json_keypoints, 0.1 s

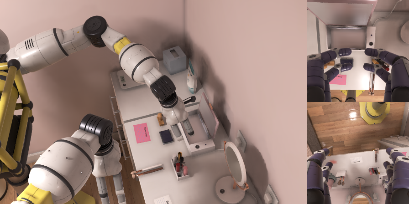R 549 -290 1087, 0 0 -100, -7 100 0, 202, tips 29 -117 235, 29 116 235, -29 116 235, -29 -116 235. L 877 55 903, 26 4 -97, 18 -98 0, 40, tips 29 33 211, 29 -33 211, -29 -33 210, -29 33 211. Camera 736 -968 2301, 0 66 -75, 99 -9 -7
{"right": {"points": [549.6, -290.1, 1207.0, 556.8, -400.7, 1086.9, 542.2, -179.5, 1087.0], "thumb": [29.5, -116.7, 234.6], "index": [29.5, 116.4, 234.7], "middle": [-29.5, 116.4, 234.7], "ring": [-29.5, -116.4, 234.7]}, "left": {"points": [845.9, 49.4, 1018.8, 882.0, 25.0, 903.0, 871.2, 84.5, 902.8], "thumb": [29.5, 33.3, 210.8], "index": [29.5, -32.8, 210.7], "middle": [-29.5, -33.0, 210.3], "ring": [-29.5, 32.8, 210.8]}}

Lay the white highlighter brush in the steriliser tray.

{"right": {"points": [549.8, -290.2, 1206.8, 557.0, -400.8, 1086.8, 542.6, -179.6, 1086.8], "thumb": [29.5, -116.6, 234.7], "index": [29.5, 116.3, 234.7], "middle": [-29.5, 116.3, 234.7], "ring": [-29.5, -116.3, 234.7]}, "left": {"points": [815.6, 18.8, 1011.5, 842.4, -7.7, 893.7, 832.1, 51.8, 893.4], "thumb": [29.5, 33.2, 210.8], "index": [29.5, -32.9, 210.6], "middle": [-29.5, -33.3, 210.2], "ring": [-29.5, 33.2, 210.7]}}
